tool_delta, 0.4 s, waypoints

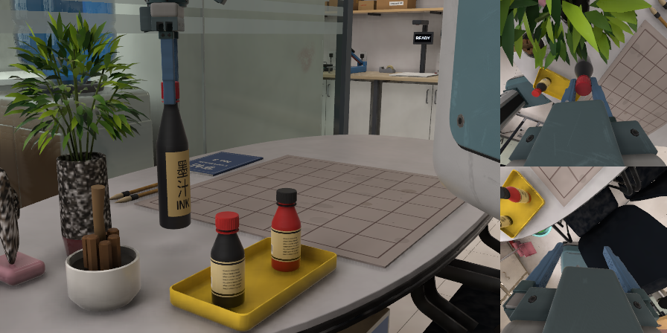R 303 90 731, 0 100 0, 99 0 15, 80. L -124 90 869, 0 100 0, 1 0 100, 27. Camera 347, 0 23 97, 100 0 0

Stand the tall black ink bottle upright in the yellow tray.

R500500500500500500500 L494493499500500500473
